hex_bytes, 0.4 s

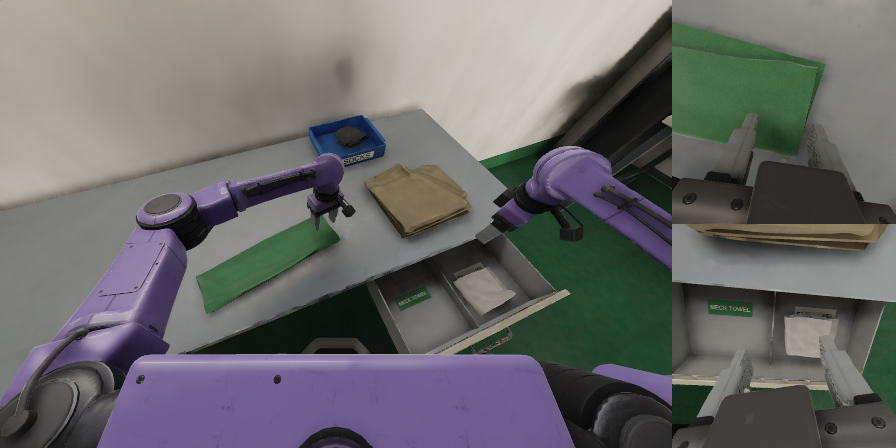R 393 479 295, 0 100 9, 79 -6 61, 70. L -39 600 395, -9 99 -7, 83 12 55, 52. Base. Head 0 57. Camera 1455, 0 84 54, 100 0 0

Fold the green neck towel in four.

80080080080080080042A83F82E9268158067CD722800800800800800
